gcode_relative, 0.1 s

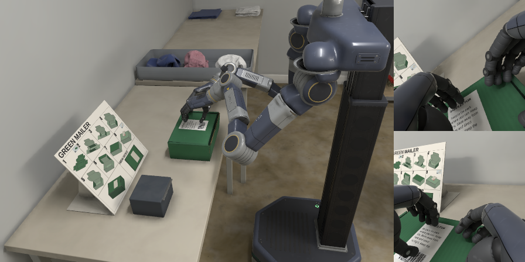R 507 -88 105, 1 76 -65, 98 13 17, 52, tips 15 13 124, 21 80 126, 4 81 125, -15 81 122, -28 83 109. L 514 -10 105, 24 1 -97, -97 -4 -24, 47, tips 15 -16 124, 21 -77 125, 4 -78 125, -13 -78 122, -28 -80 109. Base. Camera 205 1098 812, 22 -80 -56, -97 -21 -8

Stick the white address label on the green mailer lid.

T1 G91 G1 X0.0 Y0.0 Z0.0 A0.0 B0.0 C0.0 S52.0
T2 G91 G1 X5.7 Y-0.3 Z-2.6 A0.0 B0.0 C0.0 S46.8
